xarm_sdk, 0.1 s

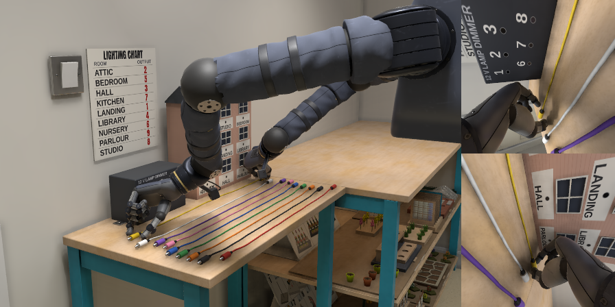R 634 -255 794, 7 -71 -70, 100 10 -1, 1, tips 16 35 123, 17 59 124, 6 44 69, -10 40 61, -21 40 55. L 610 319 793, -3 72 -70, -100 -5 0, 17, tips 15 -25 124, 15 -69 125, 6 -44 74, -10 -40 66, -21 -39 60. Base. Camera -181 1057 1199, 57 -79 -21, -81 -58 -1
right.set_servo_cartesian([633.5, -255.3, 793.7, -179.5, 45.6, 96.0])
right.set_gripper_position(6)
right.move_thumb(15.6, 35.5, 122.5)
right.move_index(16.6, 58.7, 123.5)
right.move_middle(6.3, 43.7, 69.1)
right.move_ring(-9.9, 40.1, 61.1)
right.move_little(-20.9, 39.8, 55.5)
left.set_servo_cartesian([609.7, 318.7, 792.7, -179.9, 45.8, -87.1])
left.set_gripper_position(148)
left.move_thumb(14.6, -24.5, 124.5)
left.move_index(15.2, -69.0, 125.3)
left.move_middle(6.1, -43.5, 74.1)
left.move_ring(-9.7, -40.2, 66.2)
left.move_little(-21.4, -38.9, 59.6)
base.move(0.0, 0.0, 0.0)

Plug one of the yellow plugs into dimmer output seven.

right.set_servo_cartesian([632.7, -253.5, 794.3, -179.6, 45.6, 93.5])
right.set_gripper_position(44)
right.move_thumb(15.4, 33.0, 123.4)
right.move_index(15.8, 61.1, 124.3)
right.move_middle(6.3, 43.7, 66.1)
right.move_ring(-10.0, 40.1, 59.4)
right.move_little(-20.9, 40.2, 53.5)
left.set_servo_cartesian([610.0, 318.8, 792.0, -179.9, 45.7, -87.2])
left.set_gripper_position(146)
left.move_thumb(15.9, -24.9, 124.5)
left.move_index(15.1, -69.3, 125.3)
left.move_middle(6.0, -43.5, 74.2)
left.move_little(-21.1, -38.8, 58.9)
